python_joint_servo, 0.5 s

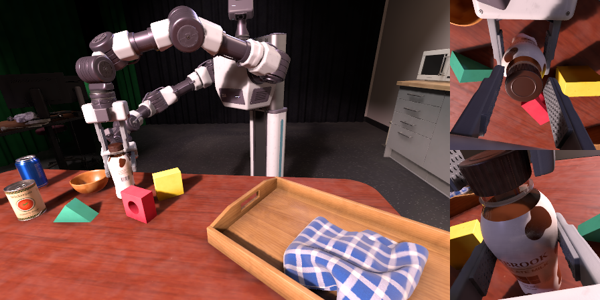R joints 68 16 -86 58 -14 32 -120, 661 118 98, 18 96 -23, 98 -19 0, 64. L joints 113 -4 -144 50 -58 52 -147, 656 101 170, 0 0 -100, -91 41 0, 50. Torso joints 619. Camera 719 794 373, -52 -77 -35, -82 58 -5
right.servo_j([1.179, 0.273, -1.503, 1.012, -0.249, 0.555, -2.097])
right.gripper.move(0.064)
left.servo_j([1.974, -0.063, -2.513, 0.872, -1.005, 0.907, -2.558])
left.gripper.move(0.050)
torso.move(0.619)

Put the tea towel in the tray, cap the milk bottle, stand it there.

right.servo_j([1.178, 0.273, -1.503, 1.012, -0.246, 0.555, -2.101])
right.gripper.move(0.042)
left.servo_j([1.929, -0.075, -2.436, 0.762, -1.163, 0.879, -2.208])
left.gripper.move(0.052)
